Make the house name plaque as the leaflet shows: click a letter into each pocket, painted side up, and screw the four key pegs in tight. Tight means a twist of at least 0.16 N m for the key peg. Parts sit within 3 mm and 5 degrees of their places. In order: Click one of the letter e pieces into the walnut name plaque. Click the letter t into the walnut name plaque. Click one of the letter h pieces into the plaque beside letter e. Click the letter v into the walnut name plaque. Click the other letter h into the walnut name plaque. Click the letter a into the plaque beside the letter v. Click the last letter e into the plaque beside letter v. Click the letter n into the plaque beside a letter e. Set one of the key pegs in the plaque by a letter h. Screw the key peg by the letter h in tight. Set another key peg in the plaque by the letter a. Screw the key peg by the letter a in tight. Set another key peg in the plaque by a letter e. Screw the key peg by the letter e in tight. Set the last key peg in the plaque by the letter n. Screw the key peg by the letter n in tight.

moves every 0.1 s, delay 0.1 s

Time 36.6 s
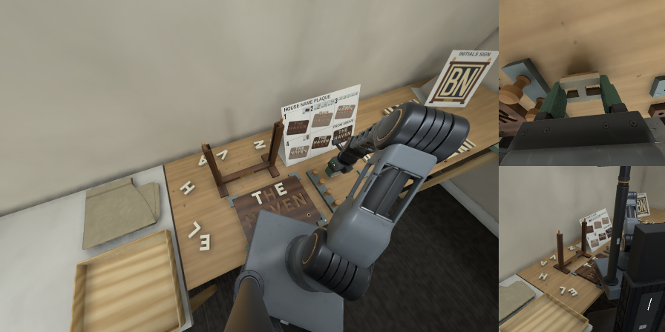C560 R601678347500600500595500532055e577561303 E517560

hold
hold
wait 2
R500495501502500498500
R499488502506499496500
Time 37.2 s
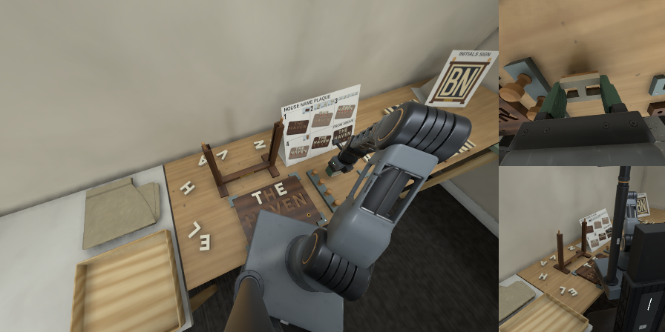C560 R601678346500600500595500532055e576561302 E517560

R493479504510493494500
R486473506513487492500
R471471509514480491500
R458473509514476490500
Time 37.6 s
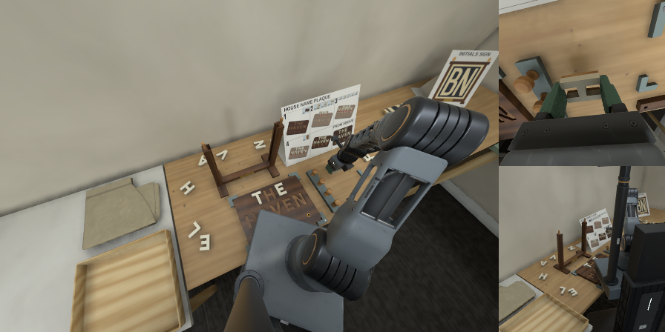C560 R597670348508599514591487540055e571553296 E517560

R451480507512475491500
R450487503509476493500
R450493498506477495500
R450496494503477496500
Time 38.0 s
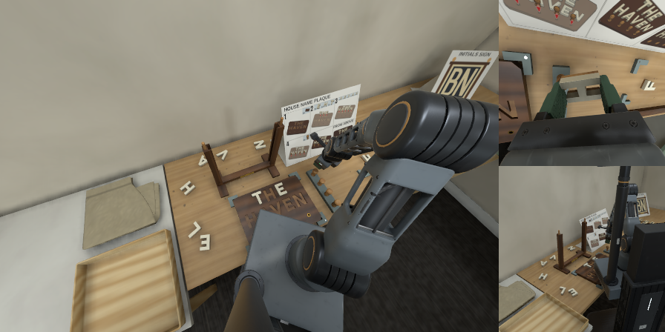C560 R575661351511593536565466568055e557544287 E517560

R451498489501477496500
R451500485499478497500
R452502480498478497500
R454504476497478497500
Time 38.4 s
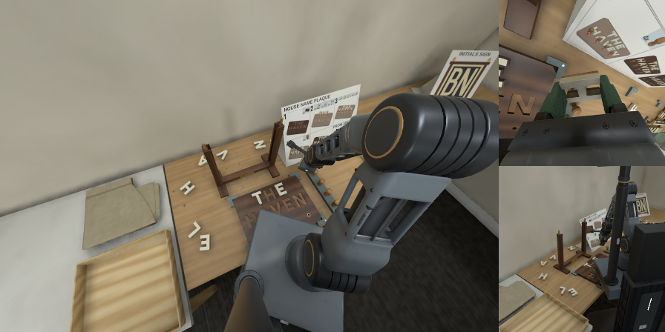C560 R555660345504592540537462585055e549541283 E517560

R456506473495478497500
R458509470493478497500
R460513469491478496500
R463516469489478496500
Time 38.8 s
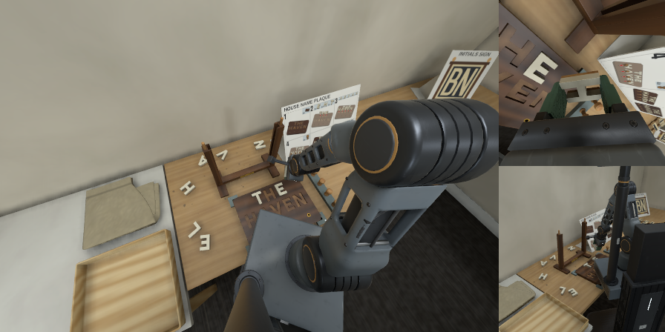C560 R538662334497594533506467594055e543540280 E517560

R467519471487479496500
R471522473486481496500
R477524478486483496500
R484523484487486495500
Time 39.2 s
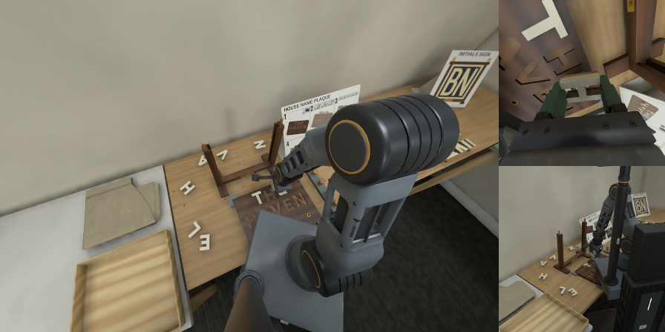C560 R525671322496599514475485596055e535543287 E517560

R491519490489490496500
R497513496493493498500
R500506499496497499500
hold
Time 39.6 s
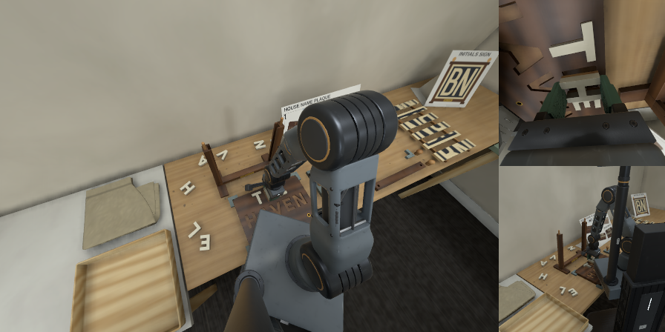C560 R521678318500600501461499592055e531548293 E517560

hold
R500503500
R499505500500500499500
R499505500
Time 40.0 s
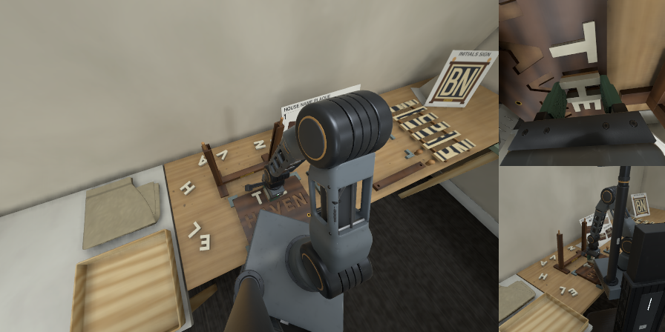C560 R521678318500600500462500592055e531548293 E517560

R500504500
R501504500
R500505500
R500505500
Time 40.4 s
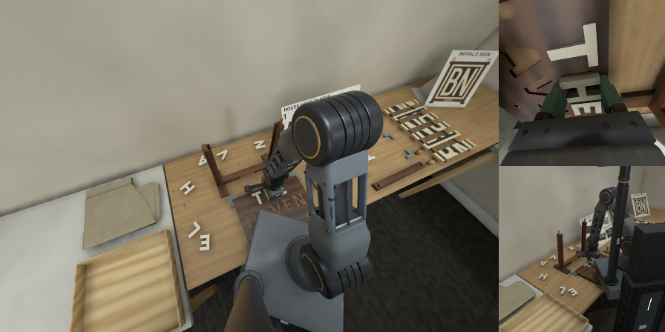C560 R521680318501600500462501592055e530550295 E517560

R500505500
R500504500
hold
R500502500
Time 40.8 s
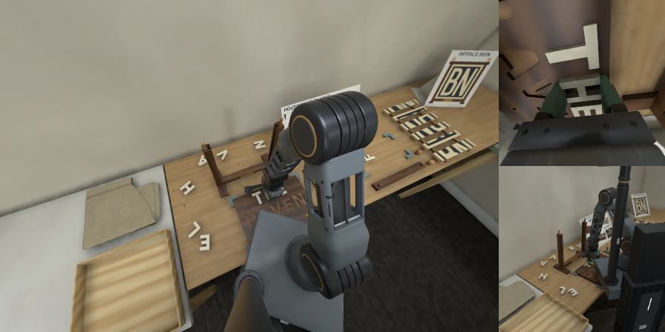C560 R521682319501600500462500592055e530551297 E517560

R500500500
R500499500
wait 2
R500500500
R500502500500500500514
R500502500500500500508
hold
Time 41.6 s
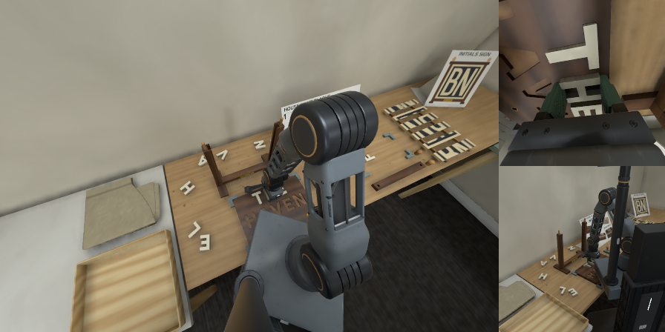C560 R521682318500600500462500592056e530551297 E517560

hold
R500499500
R500494500
R500489500501500500500
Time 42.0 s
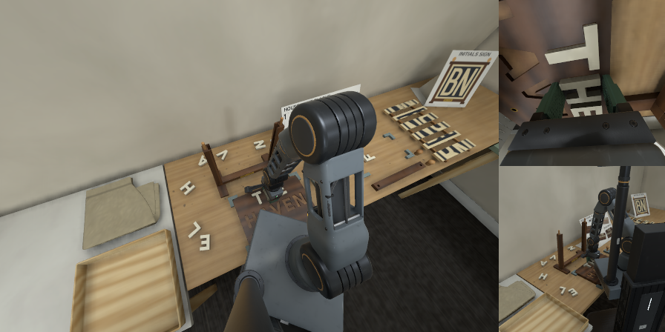C560 R521682318501600500462500592063e530550296 E517560

R499483502505502502500
R497479505510505504507
R492476510515508507500
R486477516517509510500
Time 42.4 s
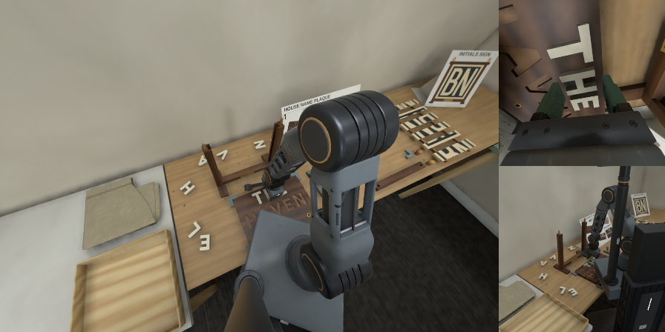C560 R521675319498600507465492593063e532546290 E517560

R480481522517510511500
R475484528516512513500
R468487534515514515500
R462489538512515516500
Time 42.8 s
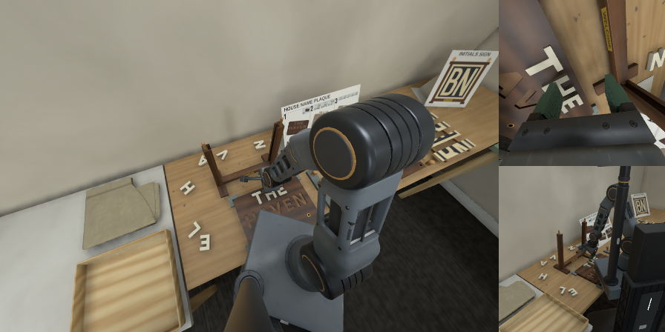C560 R512667328485593533483465592070e533542283 E517560

R458493542507515516500
R457496543503516516500
R457500542499516514500
R458502541495515512500
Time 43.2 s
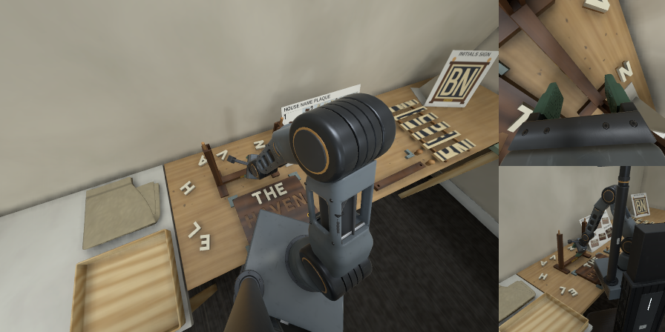C560 R495663345474584548514454588070e527546288 E517560

R461504538492514509500
R464506535489513507500
R465510533485514503500
R467514532482514499500
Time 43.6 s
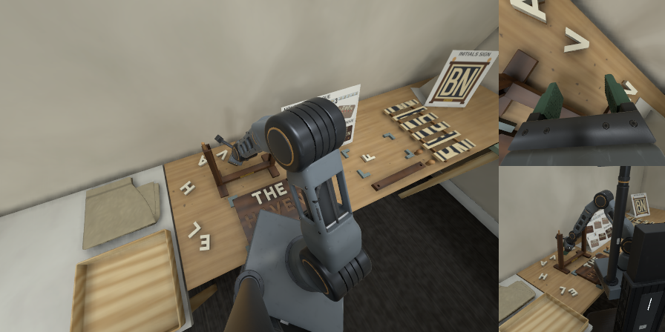C560 R476665364473586543541470586070e517558299 E517560

R471518527479514494500
R477522522476513491500
R485522514478511490500
R492521507482509490500
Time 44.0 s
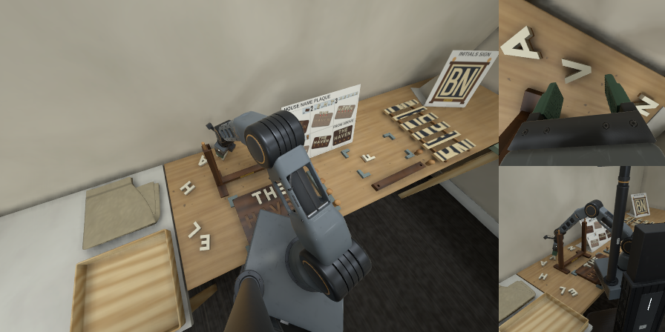C560 R465673375489598517557492582070e508578310 E517560

R497515501487506492500
R500510499492503495500
R500504499496501498500
R500501500
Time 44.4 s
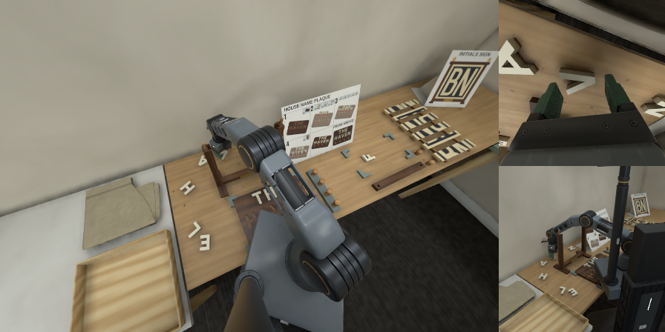C560 R464679375500600500563500578070e506589314 E517560

hold
hold
R499504499
R498509498
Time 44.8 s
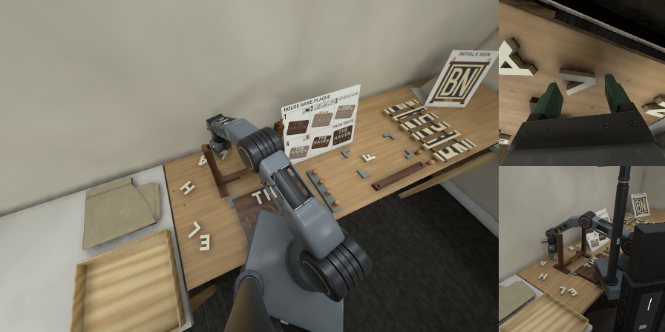C560 R464680375500600500562500578070e505590314 E517560

R498511498
R499509499
R500507500
R500505500
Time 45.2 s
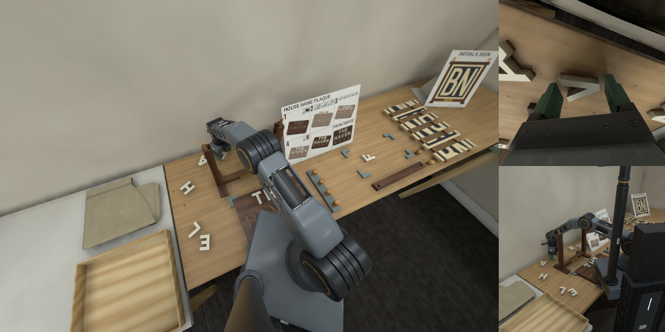C560 R463684374500600500562500578070e505592314 E517560

hold
hold
R500500500500501500460
R500500500500501500460
R500500500500500500460
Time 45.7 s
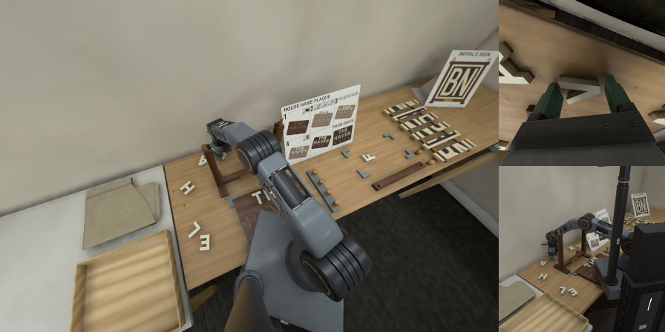C560 R463685375500600500563500578070e505593314 E517560

hold
R500500500500500500460
R500500500500500500460
R500500500500500500490
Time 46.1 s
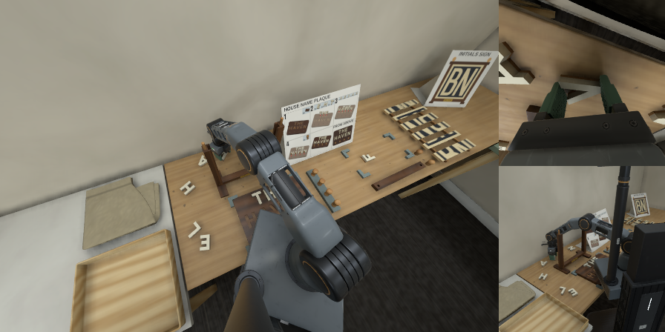C560 R463685375500600500563500578055e505593314 E517560

R500500500500500500490
R500499500500500500490
R500495500
R501491500
R501486500
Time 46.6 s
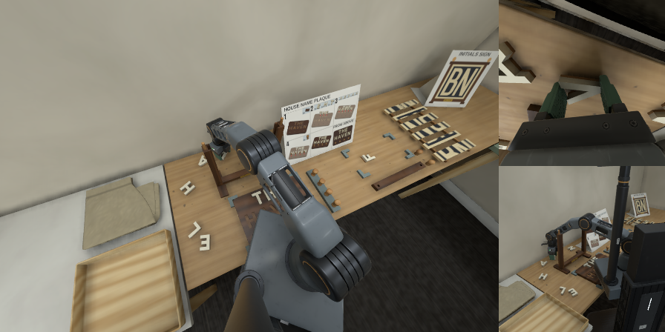C560 R463683375500600500563500578055e505592314 E517560

R500483500
R500488500
hold
R500500500
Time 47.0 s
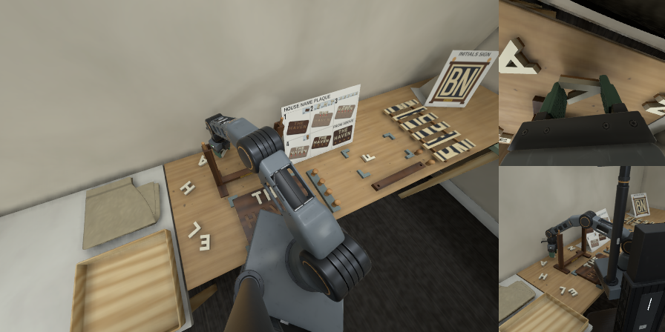C560 R463678375500600500563500578055e505588313 E517560

hold
R500499500501500500500
R500495500502502501500
R501488500504504503500
R504476499508507506500
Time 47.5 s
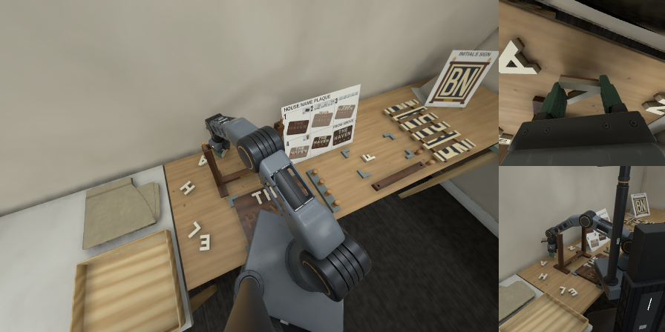C560 R463677375500600501564499577055e506587313 E517560

R507465498512511509500
R513455495514515512500
R518449492513517513500
R522445490511518513500
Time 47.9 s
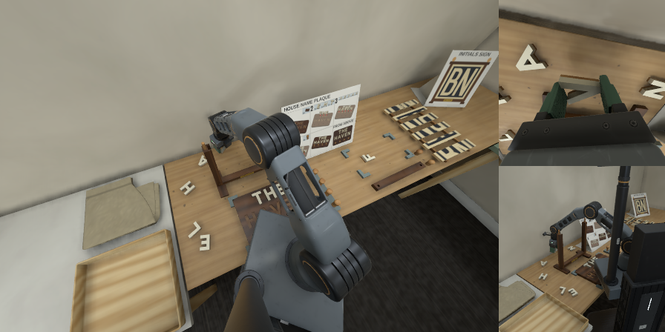C560 R466664374488598518575497566055e511569306 E517560

R524445489509519512500
R525447488507518511500
R526448487506518511500
R528449487505518511500
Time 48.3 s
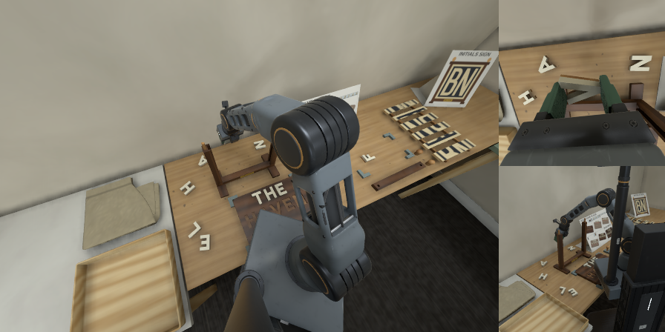C560 R476640369478590537590505543055e524548290 E517560

R528449486504517511500
R529449486503517510500
R529449486501517509500
R529450486499517509500
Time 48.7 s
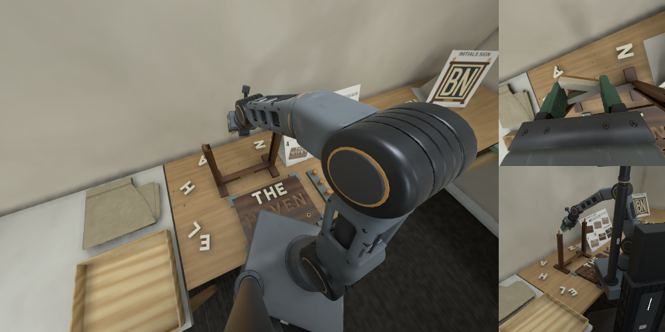C560 R490615362474583550597520516055e539536267 E517560

R528452486498516508500
R525458487497514506500
R520466490497511504500
R514477494497508503500
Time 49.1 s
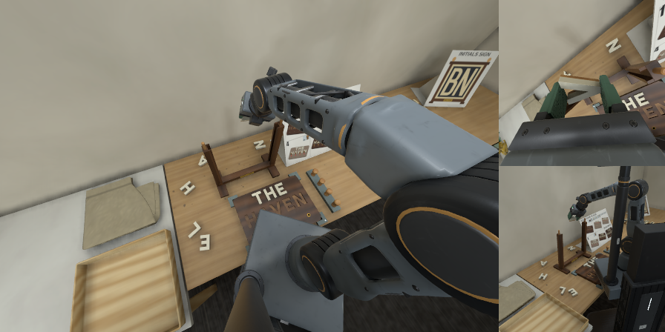C560 R500598356476581554595530496055e545534256 E517560

R509485496498505501500
R504493499499502500500
R501498500
hold
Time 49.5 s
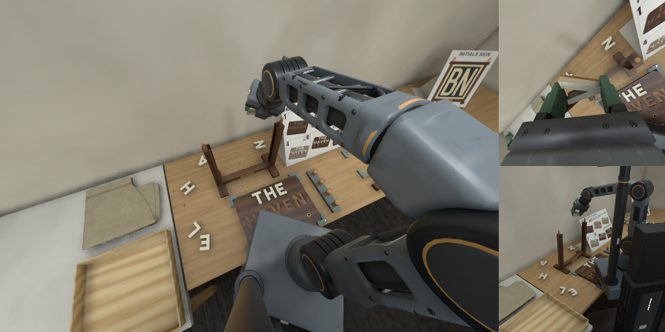C560 R504590354478582553594533488055e547534251 E517560

hold
B499500501
B491500508
B476500520
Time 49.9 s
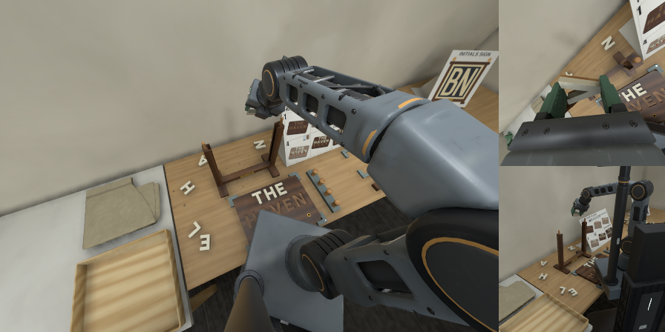C560 R504591354478582553594533488055e546534250 E516560

B461499532
R498498497 B452498539
B451498540
R500500500 B457499533
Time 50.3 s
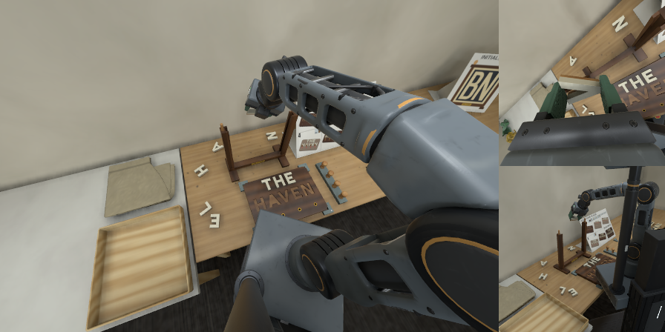C560 R504590354479582553594532488055e547534251 E517560

B470499523
B486500510
R502502503
hold
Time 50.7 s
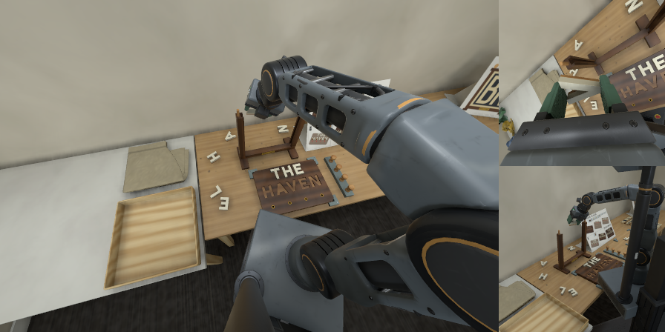C560 R504590354479582553594532488055e547534251 E517560

hold
hold
hold
R503504499500501501500
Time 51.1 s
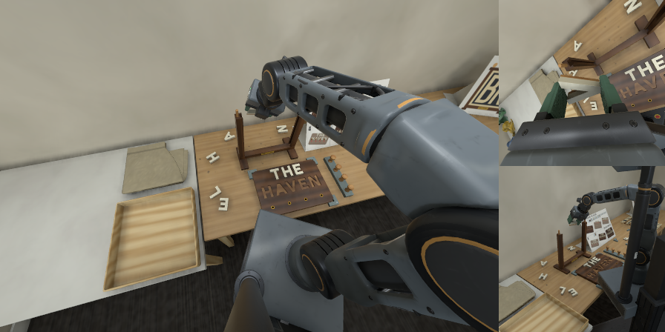C560 R504591354479582553594532488055e547534251 E517560

R506510497500503502500
R512519494500507503500
R518529491499510504500
R524538487497513505500
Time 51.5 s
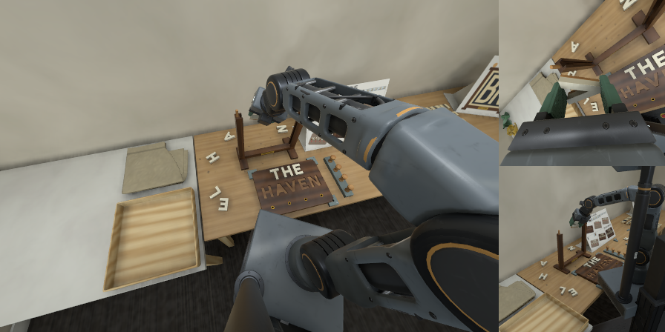C560 R508597353479581554592536481055e547534250 E517560

R528545484495516505500
R530549483493517505500
R531551483491518504500
R530551483490518504500
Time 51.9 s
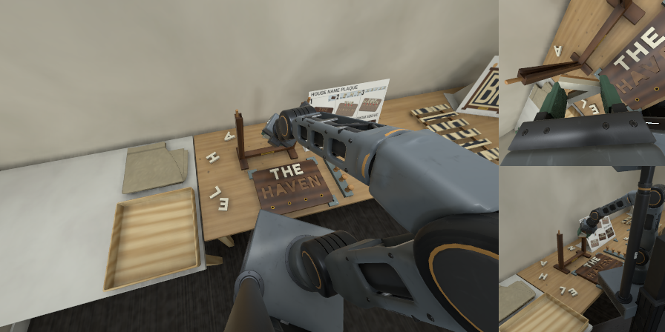C560 R522619345487585550580540454055e547534250 E517560

R530551482489518503500
R530551482488518502500
R529551483487518502500
R528552483487519502500
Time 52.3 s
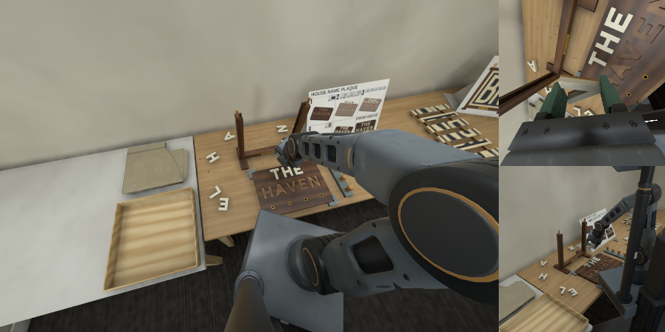C560 R534642338495593537562532428055e545535262 E517560

R527553483486519502500
R525553484484519502500
R522552485483518501500
R516546488485516501500
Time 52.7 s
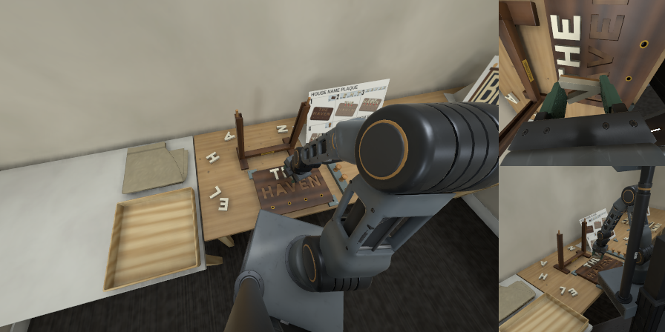C560 R545665331499599516538515409055e546541284 E517560

R511538491487513501500
R506526494491509500500
R502516497494505500500
R500507499497502500500
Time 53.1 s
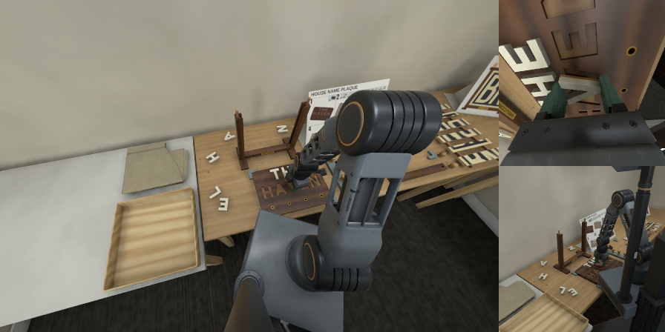C560 R548677329500600502525502403055e548548296 E517560

hold
hold
hold
R501502500
R502505500
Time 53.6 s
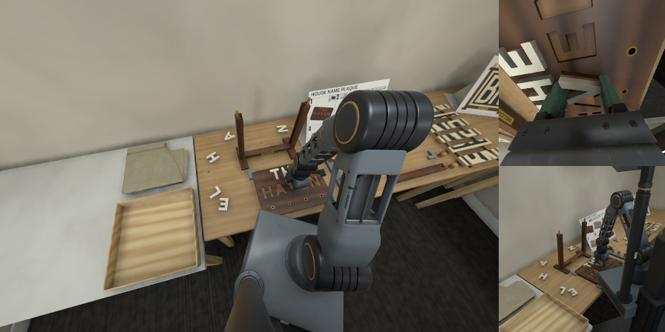C560 R548678329500600500524500403055e548549298 E517560

R501505501
R500504501
R500504500
R500504500
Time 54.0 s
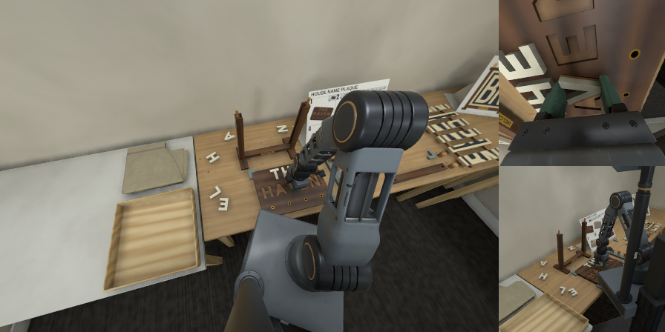C560 R549680329500600500524500403055e548551300 E517560

R500505500500500501500
R500505500
R500504500
hold
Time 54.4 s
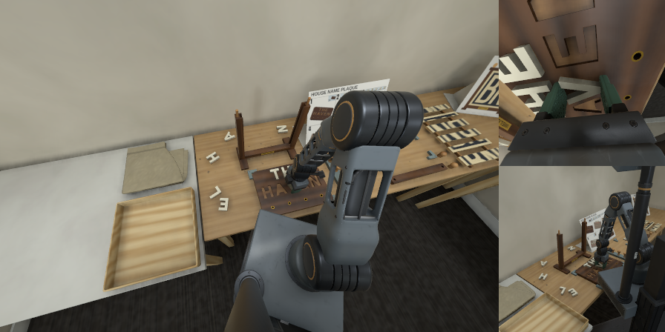C560 R549682329499600500524500403055e549552301 E517560

R500502500
R500500500
R500499500
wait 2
R500500500
R500502500500500500514
R500502500500500500508
hold
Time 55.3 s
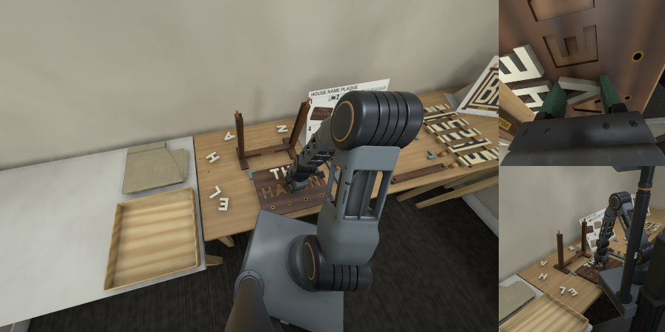C560 R548682329499600501524501403055e549552301 E517560

hold
hold
hold
R500499500
R500494500
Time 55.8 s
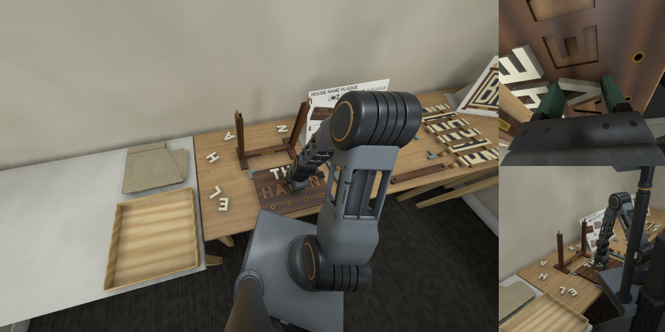C560 R548682329499600500524501403063e549552301 E517560

R500488500500499500500
R497482501505496500500
R491478503510491499507
R482478504514487499500
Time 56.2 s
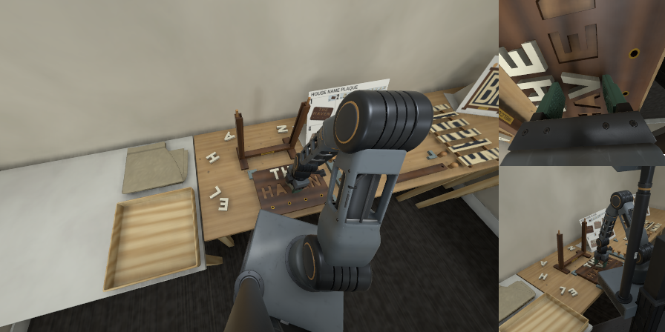C560 R547676329499600505528505404063e547547294 E517560

R473481506517484500500
R467485508517482500500
R464488509515481500500
R459490511514480500500
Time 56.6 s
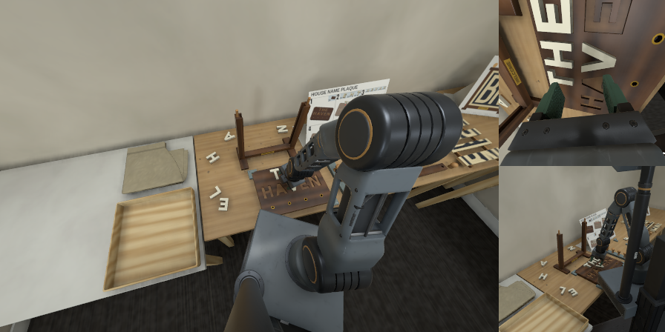C560 R536669332496596528550526418070e542542286 E517560

R453492512514479501500
R448494515512476500500
R445495517511474498500
R443497519509473496500
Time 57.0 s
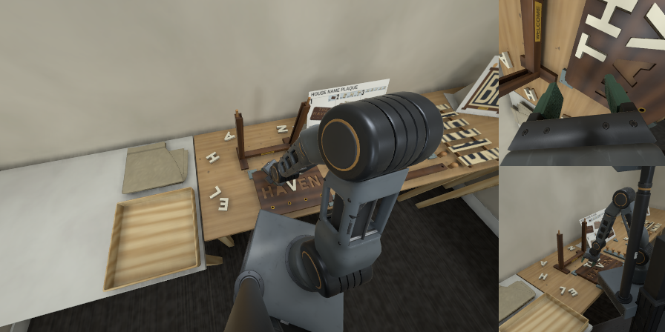C560 R515665338485589543574539445070e533543286 E517560

R442499520508473495500
R444501522506473494500
R447503522505474493500
R451503522504476492500
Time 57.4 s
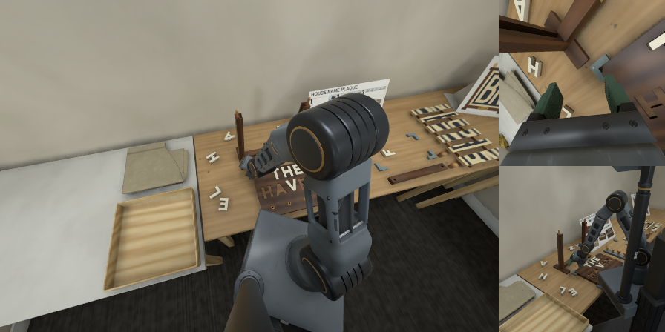C560 R492665346475586544592536482070e524548290 E517560

R454504522503478492500
R456505522501478490500
R457506522499478489500
R457508524496477486500
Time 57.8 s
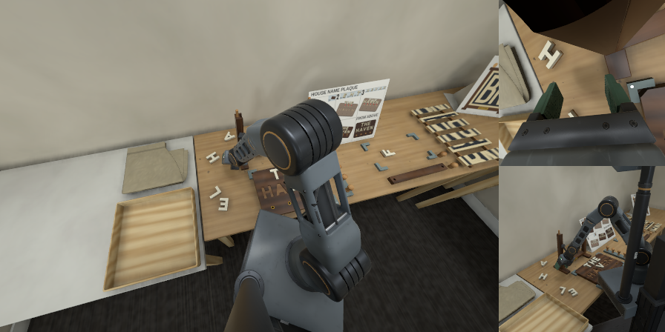C560 R475666355473588539596525511070e517554294 E517560

R457510525493476484500
R462513525489476484500
R469516521487479484500
R479517516487482486500
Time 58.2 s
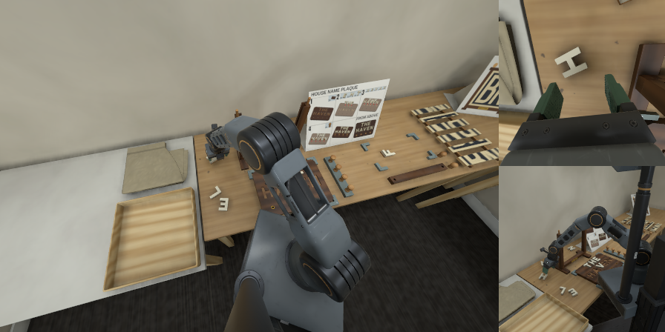C560 R455672366485597518589505546070e504575305 E517560

R487518510488486488500
R494515505491491492500
R497510502495494496500
R499505501497497498500
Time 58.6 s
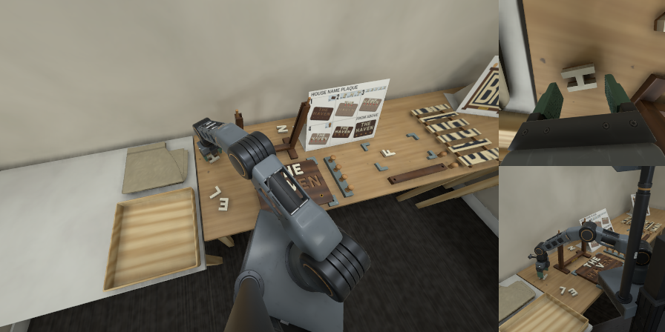C560 R450679369499600501579500562070e499593310 E517560

R500501500
hold
hold
R500504499
